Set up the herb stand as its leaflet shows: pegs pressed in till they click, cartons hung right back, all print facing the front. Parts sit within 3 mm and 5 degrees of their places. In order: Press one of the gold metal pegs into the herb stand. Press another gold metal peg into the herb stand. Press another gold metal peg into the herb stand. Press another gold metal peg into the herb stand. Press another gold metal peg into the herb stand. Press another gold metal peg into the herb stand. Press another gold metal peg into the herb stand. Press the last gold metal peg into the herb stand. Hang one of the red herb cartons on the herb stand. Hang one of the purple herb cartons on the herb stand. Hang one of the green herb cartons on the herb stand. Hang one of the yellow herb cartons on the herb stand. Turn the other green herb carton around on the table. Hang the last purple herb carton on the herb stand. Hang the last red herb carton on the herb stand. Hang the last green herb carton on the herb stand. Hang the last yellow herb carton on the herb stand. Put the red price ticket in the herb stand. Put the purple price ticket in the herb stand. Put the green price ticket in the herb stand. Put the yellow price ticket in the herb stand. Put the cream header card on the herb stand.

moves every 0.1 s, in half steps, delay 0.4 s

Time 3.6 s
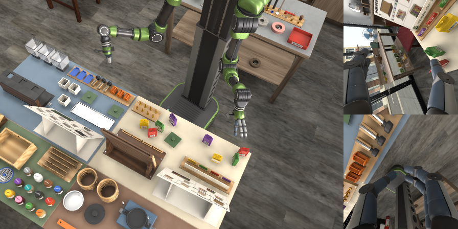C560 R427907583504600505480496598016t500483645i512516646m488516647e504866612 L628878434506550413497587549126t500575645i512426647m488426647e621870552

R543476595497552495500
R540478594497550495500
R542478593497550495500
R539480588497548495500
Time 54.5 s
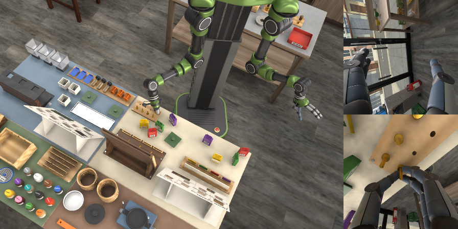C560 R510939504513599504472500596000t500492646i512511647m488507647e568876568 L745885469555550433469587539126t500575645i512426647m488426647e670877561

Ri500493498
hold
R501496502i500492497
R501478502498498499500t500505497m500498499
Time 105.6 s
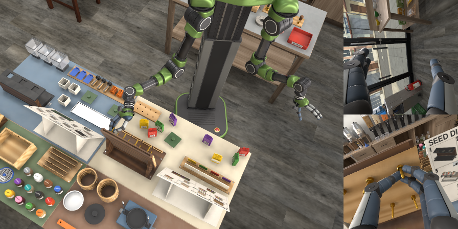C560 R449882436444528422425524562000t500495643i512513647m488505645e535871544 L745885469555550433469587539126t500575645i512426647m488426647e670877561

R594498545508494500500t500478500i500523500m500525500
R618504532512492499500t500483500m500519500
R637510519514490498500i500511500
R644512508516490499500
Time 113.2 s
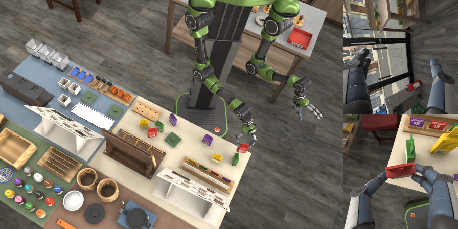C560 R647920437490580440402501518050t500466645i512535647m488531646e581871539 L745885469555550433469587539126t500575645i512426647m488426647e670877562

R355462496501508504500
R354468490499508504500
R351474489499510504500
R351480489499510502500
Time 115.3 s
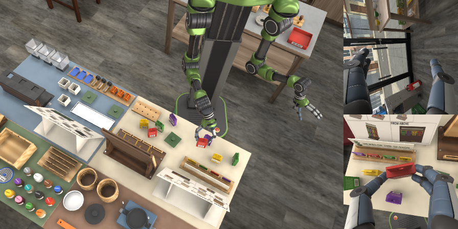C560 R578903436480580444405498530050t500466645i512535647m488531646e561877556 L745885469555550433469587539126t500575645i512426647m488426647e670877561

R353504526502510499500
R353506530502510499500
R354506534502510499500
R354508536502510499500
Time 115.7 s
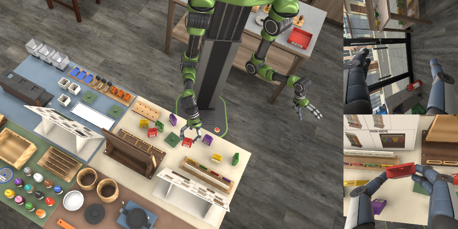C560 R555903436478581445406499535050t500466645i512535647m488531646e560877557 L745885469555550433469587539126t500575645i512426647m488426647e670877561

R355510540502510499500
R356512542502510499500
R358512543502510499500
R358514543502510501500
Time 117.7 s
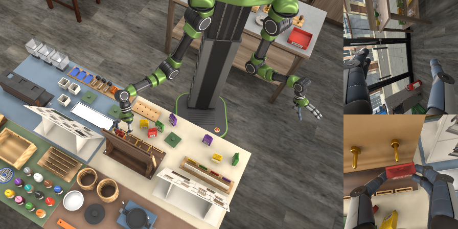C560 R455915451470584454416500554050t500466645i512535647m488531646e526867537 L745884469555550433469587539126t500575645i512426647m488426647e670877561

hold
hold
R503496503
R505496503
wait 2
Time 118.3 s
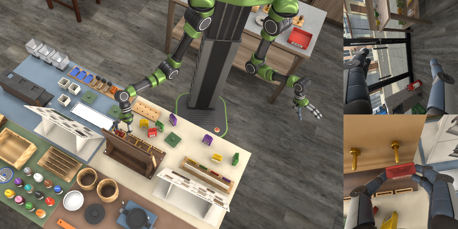C560 R455916450470584454416499554050t500466645i512535647m488531646e526867537 L745884469555550433469587539126t500575645i512426647m488426647e670877562

hold
hold
R501498498504504499500
R502498493504506499500
R498498486
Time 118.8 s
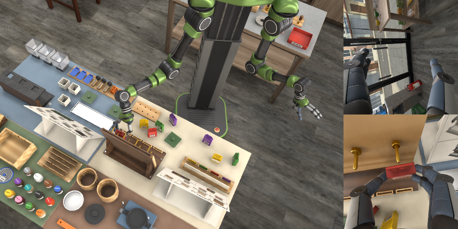C560 R455915450470584454416499554050t500466645i512535647m488531646e526867537 L745884469555550433469587539126t500575645i512426647m488426647e670877562

R493500483
R490502480
R490504480502500499500t500508499i500491498m500495499
R492502486t500503500i500497500m500498500
Rt500499500i500501500m500501500
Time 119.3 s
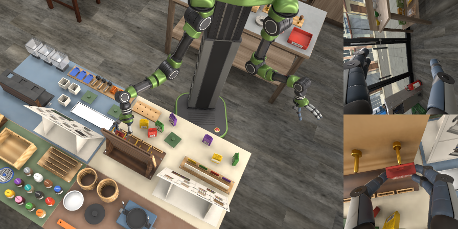C560 R455915449469584456417499556050t500466645i512535647m488531646e526866536 L745884469555550433469587539126t500575645i512426647m488426647e670877562

Rt500498500i500502500m500502500
Rt500497500i500503500m500504500
Rt500497500i500503500m500504500
Rt500497500
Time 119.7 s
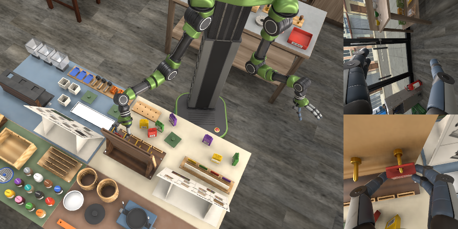C560 R453916446469585457418499557051t500466645i512536647m488531646e524864534 L745884469555550433469587539126t500575645i512426647m488426647e670877562

Ri500500499m500504500
R504496505i500499500
R512492521t500499500i500499500
R524490539t500504500i500496500m500496500
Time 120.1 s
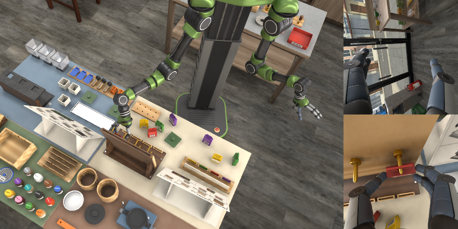C560 R453916446469585457418499557057t500462645i512539647m488535646e523864533 L745884469555550433469587539126t500575645i512426647m488426647e670877562

R523490537501508502500t500505500i500495500
R517490524501512502500t500505500i500495500m500495500
R507492508501512502500t500505500i500495500m500496500
Rt500502500i500498500m500499500
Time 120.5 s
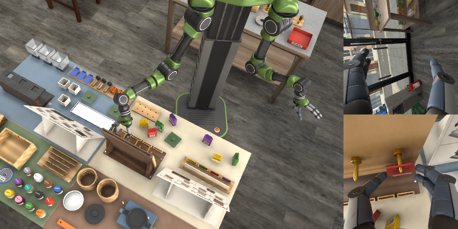C560 R454916447469585457417499556060t500461645i512539647m488537646e524865534 L745884469555550433469587539126t500575645i512426647m488426647e670877562

Rt500506499i500496499m500496500
Rt500502500i500498500m500499500
Rt500505499i500496499m500496499
Rt500504500i500496500m500495500
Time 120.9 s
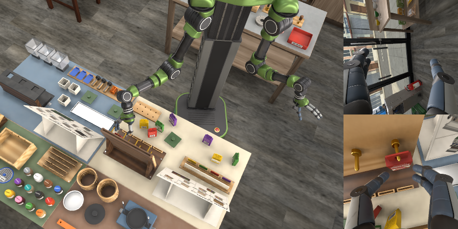C560 R456915451467585459420498560050t500466645i512534647m488533646e529868538 L745884470555550433469587538126t500575645i512426647m488426647e670877562

Ri500495500
Rt500503501m500496501
Rt500499500i500500501m500500501
Rt500504499i500497499m500497499
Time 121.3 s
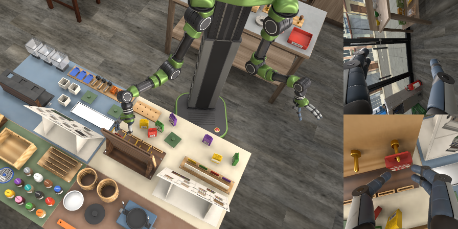C560 R456915450466585459421498561041t500471645i512530646m488529646e529868538 L745884469555550433469587539126t500575645i512426647m488426647e670877561

Rt500501500i500498500m500498500
R500498500t500503500m500497500
R496500495t500506499i500495499m500495499
R492502486t500499500i500499500m500501500
R486504481t500497501m500501500
R486504479t500496501
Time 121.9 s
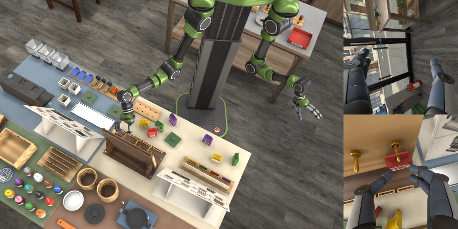C560 R456915450466585459421498561032t500476645i512525646m488524646e529868538 L745885469555550433469587539126t500575645i512426647m488426647e670877562

R487502483
R492500488
hold
hold
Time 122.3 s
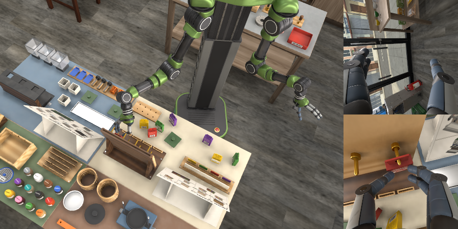C560 R455915449466585459421498561029t500477645i512523646m488523646e527867536 L745884469555550433469587539126t500575645i512426647m488426647e670877562

R500498500
hold
hold
hold
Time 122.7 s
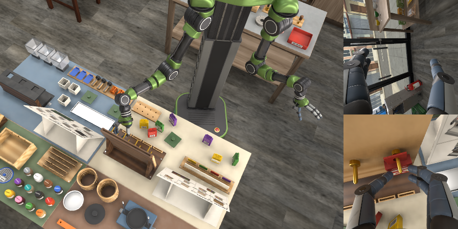C560 R453916446466585459421498561031t500475645i512523646m488523646e525865534 L745884469555550433469587539126t500575645i512426647m488426647e670877562

R509494516
R522490531t500495500i500505500m500505500
R542486550499502502500t500486500i500513500m500514500
R565480558t500484500i500517500m500517500
R597476547
R623472529501502502500i500507500
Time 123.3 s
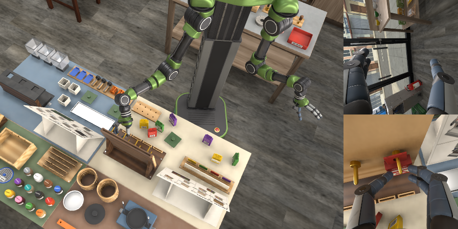C560 R453916446466585459421498561031t500475645i512523646m488523646e525865534 L745884469555550433469587539126t500575645i512426647m488426647e670877562

R641470505
R647470491503500503500
R651472481501500504500
R650476479
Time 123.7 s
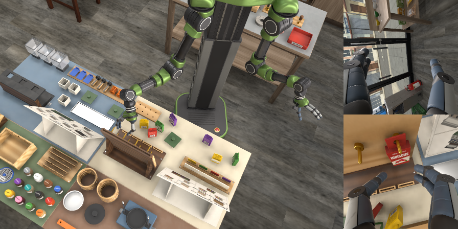C560 R461913454465584459422497562061t500460645i512538646m488538646e534871542 L745884469555550433469587539126t500575645i512426647m488426647e670877562

R653480481499502502500
R651484483499502502500
R652488487497504503500
R654492493
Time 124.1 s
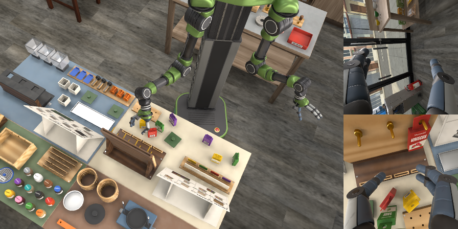C560 R484909454463584460422495562065t500458645i512540646m488541646e548875550 L745885469555550433469587539126t500575645i512426647m488426647e670877561

R654496499496502501500
R654498507
R652500514496500501500
R652502520
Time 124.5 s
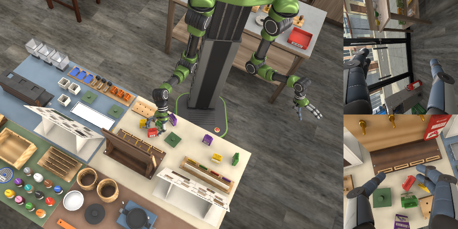C560 R508906451461583461423494563065t500458645i512540646m488541646e557877558 L745885469555550433469587539126t500575645i512426647m488426647e670877561

R650504523496498499500
R651504527
R650504529496496499500
R650502529496494499500
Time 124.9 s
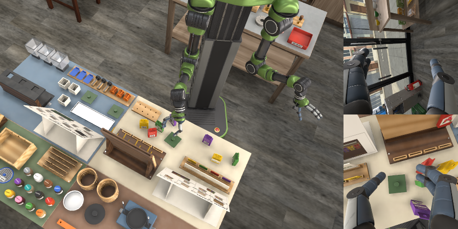C560 R532906451460582460424494565065t500458645i512540646m488541646e561877567 L745885469555550433469587539126t500575645i512426647m488426647e670877561

R650504529
R650506527495494497500
R650512527495496497500
R647518524493496496500
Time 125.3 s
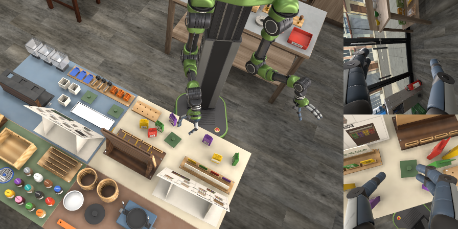C560 R556906455459581459424495564065t500458645i512540646m488541646e559876574 L745885469555550433469587539126t500575645i512426647m488426647e670877561

R639532518493496496500
R620546511493498498500
R581556499
R542558488496500499500
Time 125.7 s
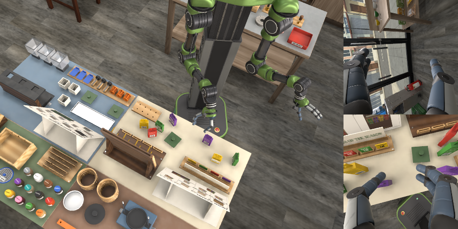C560 R580907460461581456422496562065t500458645i512540646m488541646e555876574 L745885469555550433469587539126t500575645i512426647m488426647e670877561

R513544486
R499528490
hold
hold
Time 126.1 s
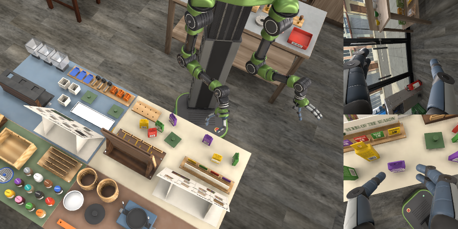C560 R600914462462579452421499562065t500458645i512540646m488541646e556877568 L745885469555550433469587539126t500575645i512426647m488426647e670877561

hold
hold
hold
hold
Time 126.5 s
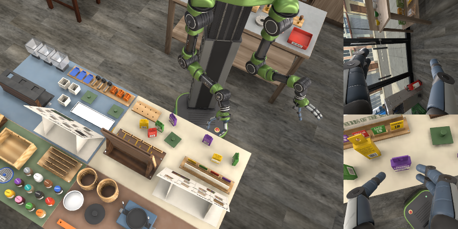C560 R602920460462579452421500562065t500458645i512540646m488541646e557877567 L745885469555550433469587539126t500575645i512426647m488426647e670877561

R497500503
hold
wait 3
R493506498500498500500
R488516495
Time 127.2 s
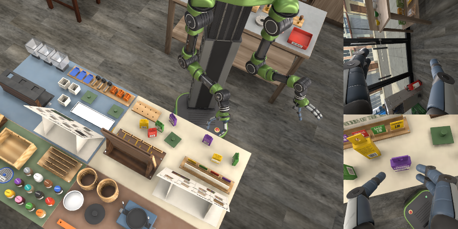C560 R601920460462579452421500562065t500458645i512540646m488541646e557877567 L745885469555550433469587539126t500575645i512426647m488426647e670877561

R482528489500496500500
R480538483
R477544478
R476546474
R479540477
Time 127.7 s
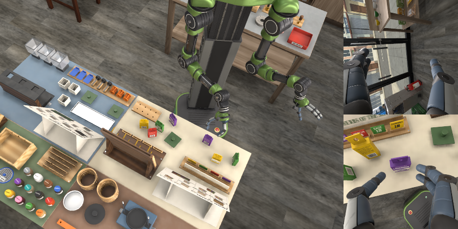C560 R601921459462579451421500561065t500458645i512540646m488541646e557877567 L745885469555550433469587539126t500575645i512426647m488426647e670877561

R485528484
R491516490
hold
hold
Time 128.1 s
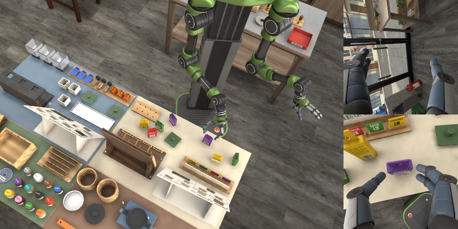C560 R597928456463579451420500560065t500458645i512540646m488541646e558877567 L745885469555550433469587539126t500575645i512426647m488426647e670877561

Rt500504500i500496500m500496500
Rt500512500i500488500m500488500
Rt500512500i500488500m500488500
Rt500503500i500498500m500498500
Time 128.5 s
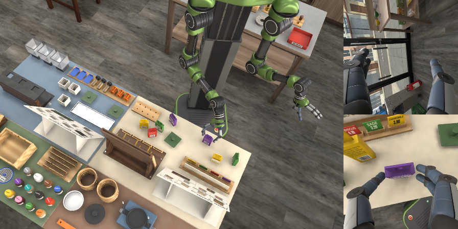C560 R596931454463579451420500560065t500458645i512540646m488541646e559877565 L745885469555550433469587539126t500575645i512426647m488426647e670877561

Rt500504499i500495499m500499500
Rt500509498i500491498m500497499
R499496502
R499476502t500511498i500488498m500493499
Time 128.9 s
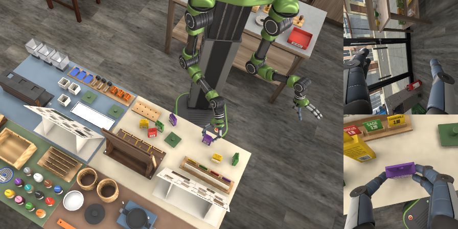C560 R596931454463579451420500560051t500465646i512536647m488531646e559877565 L745885469555550433469587539126t500575645i512426647m488426647e670877561

R496454501t500511498i500487498
R487436500
R470432496502498499500
R435442492506498498500i500488498
R400454487506498498500
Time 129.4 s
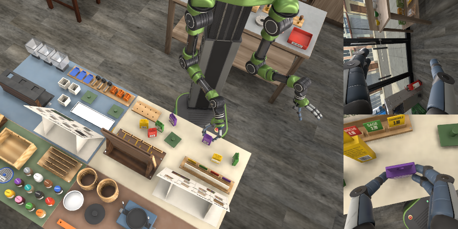C560 R596930454463579451420500560050t500466645i512536647m488531646e558877565 L745885469555550433469587539126t500575645i512426647m488426647e670877561

R372468483506498498500
R360478482504500501500
R355484482504500501500
R355488482
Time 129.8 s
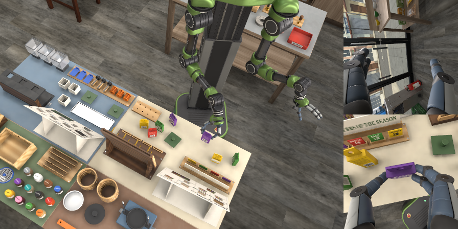C560 R590920453464580452420499559050t500466645i512535647m488531646e558877567 L745885469555550433469587539126t500575645i512426647m488426647e670877561

R355490482502500499500
R353490482502500499500
R353492482
R354492484502498499500
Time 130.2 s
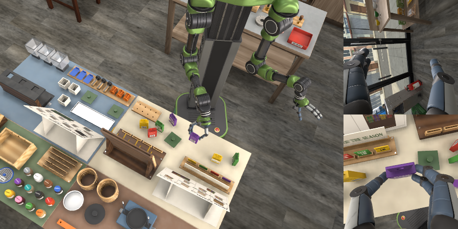C560 R569917449464581454419498559050t500466645i512535647m488531646e559876570 L745885469555550433469587539126t500575645i512426647m488426647e670877561

R354492484502498499500
R352492487502498499500
R351494489502498499500
R352496491502498499500
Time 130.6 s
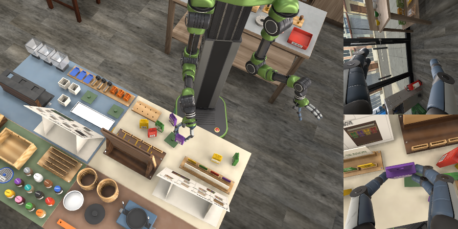C560 R546916446465582455419498559050t500466645i512535647m488531646e561877567 L745885469555550433469587539126t500575645i512426647m488426647e670877561

R354496490501496498500
R354496486
R364498477499496498500
R380502466499496498500
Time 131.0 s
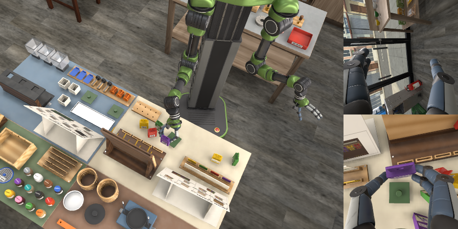C560 R523915443467583455418498557050t500466645i512535647m488531646e559877559 L745885469555550433469587539126t500575645i512426647m488426647e670877561

R408504456
R434506452
R462504463
R481502478500500500500
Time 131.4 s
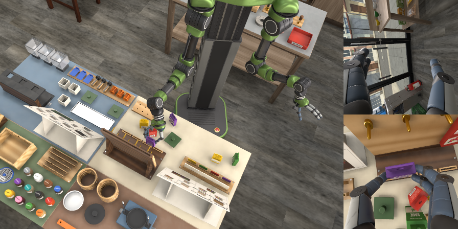C560 R500915439469584455417499555050t500466645i512535647m488531646e551875548 L745885469555550433469587539126t500575645i512426647m488426647e670877561

hold
hold
hold
hold
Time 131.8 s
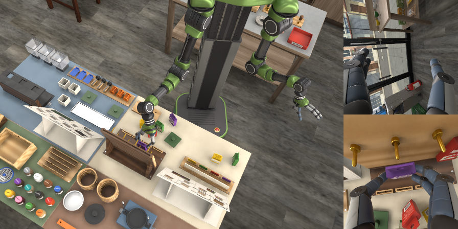C560 R490916432470584455416499554050t500466645i512535647m488531646e542872538 L745885469555550433469587539126t500575645i512426647m488426647e670877562

hold
hold
R502498501
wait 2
R503496497502502501500
R502496493505504503500
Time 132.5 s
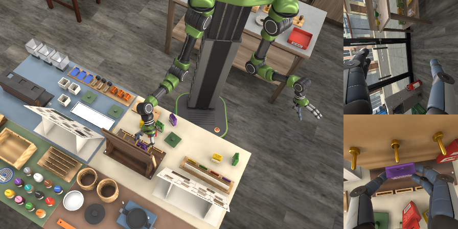C560 R489916431470584455416499554050t500466645i512535647m488531646e541871537 L745885469555550433469587539126t500575645i512426647m488426647e670877562

R498498486
R495500483502504501500
R490502480
R488500481t500508499i500491499m500496499
Rt500503500i500497500m500498500
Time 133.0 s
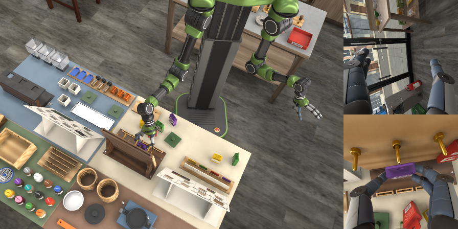C560 R490916431469584456417498555050t500466645i512535647m488531646e542871536 L745884469555550433469587539126t500575645i512426647m488426647e670877562

R496500495t500499500i500501500m500501500
Rt500498500i500502500m500502500
R500498500t500497500i500503500m500504500
Rt500496500i500503500m500504500
